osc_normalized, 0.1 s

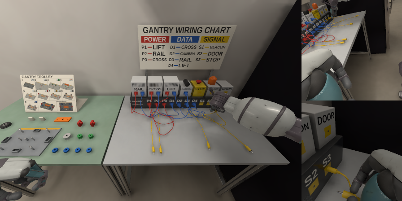R 795 -489 60, 44 4 -90, 7 -100 -1, 0, tips 25 42 134, 27 69 137, 8 56 79. L 302 409 144, -22 -14 -97, -51 86 0, 12, tips 24 -35 133, 26 -81 136, 9 -54 93. Base. Head 0 37. Camera 205 0 604, 80 0 -60, 0 -100 0

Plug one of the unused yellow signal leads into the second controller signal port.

[0.051, 0.001, -0.016, 0.001, 0.002, -0.012, 1.00, 0.000, 0.000, 0.000, 0.000, 0.000, 0.000, 0.000, 0.000, 0.000, 0.000, 0.000, 0.000, 0.000, 0.000, 0.000, 0.80, 0.000, 0.000, 0.000, 0.000, 0.000, 0.000, 0.000, 0.000, 0.000, 0.000, 0.000, 0.000, 0.000, 0.000]
